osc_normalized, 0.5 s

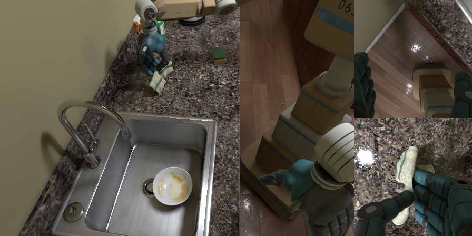R 591 -540 979, 1 0 -100, 60 -80 0, 0, tips 0 -11 176, 43 14 182, 14 14 182, -14 14 182, -43 14 182. L 652 242 1037, 0 0 -100, 0 -100 0, 156, tips 0 97 180, 43 -93 183, 14 -93 183, -14 -93 183, -43 -93 183. Camera 974 258 1650, -32 -56 -77, -81 58 -8

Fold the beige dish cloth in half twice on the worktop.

[-0.137, 0.255, -0.087, 0.000, 0.000, 0.000, 1.00, 0.000, 0.000, 0.000, 0.000, 0.000, 0.000, 0.000, 0.000, 0.000, 0.000, 0.000, 0.000, 0.000, 0.000, 0.000, 0.000, 0.000, 0.000, 0.000, 0.000, 0.000, -1.00, 0.000, 0.000, 0.000, 0.000, 0.000, 0.000, 0.000, 0.000, 0.000, 0.000, 0.000, 0.000, 0.000, 0.000, 0.000]
